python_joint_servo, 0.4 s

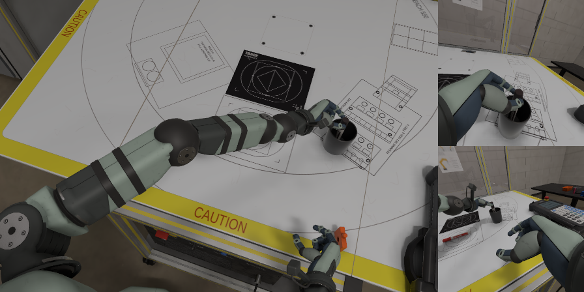R joints 124 17 30 107 -14 20 13, 556 33 167, 3 82 -58, 100 -3 0, 23, tips 12 15 104, 12 64 105, 6 37 62, -8 34 56. L joints 100 12 14 45 1 13 54, 813 253 131, 71 -51 -49, -60 -80 -3, 7, tips 13 -24 104, 13 -50 105, 6 -37 55, -9 -36 48. Torso joints 691. Camera 294 -71 944, 21 43 -88, 90 -44 0
right.servo_j([2.165, 0.290, 0.522, 1.860, -0.245, 0.353, 0.221])
right.gripper.move(0.023)
right.move_thumb(0.012, 0.015, 0.104)
right.move_index(0.012, 0.064, 0.105)
right.move_middle(0.006, 0.037, 0.062)
right.move_ring(-0.008, 0.034, 0.056)
left.servo_j([1.739, 0.201, 0.240, 0.778, 0.025, 0.226, 0.946])
left.gripper.move(0.007)
left.move_thumb(0.013, -0.024, 0.104)
left.move_index(0.013, -0.050, 0.105)
left.move_middle(0.006, -0.037, 0.055)
left.move_ring(-0.009, -0.036, 0.048)
torso.move(0.691)

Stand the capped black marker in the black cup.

right.gripper.move(0.022)
right.move_thumb(0.012, 0.015, 0.105)
right.move_index(0.012, 0.063, 0.105)
right.move_middle(0.006, 0.037, 0.061)
left.move_thumb(0.013, -0.023, 0.104)
left.move_index(0.013, -0.051, 0.105)
